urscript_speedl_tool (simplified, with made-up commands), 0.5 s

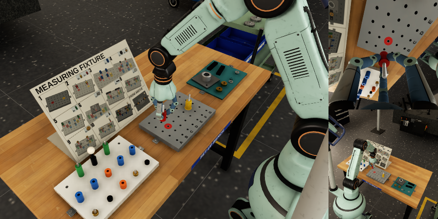R 2 665 691, 0 100 0, 71 0 -70, 18, tips 0 -15 146, 16 9 146, -16 10 146. Base. Camera 1619, 1 69 73, 100 -1 0

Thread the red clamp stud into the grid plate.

speedl(in_tool([0.048, 0.006, 0.084, 0.00, 0.00, 0.00]), a=5)
rq_move(249)
set_thumb([0.000, 0.000, 0.000])
set_index([0.000, 0.000, 0.000])
set_middle([0.000, 0.000, 0.000])
set_base([0.000, 0.000, 0.000])
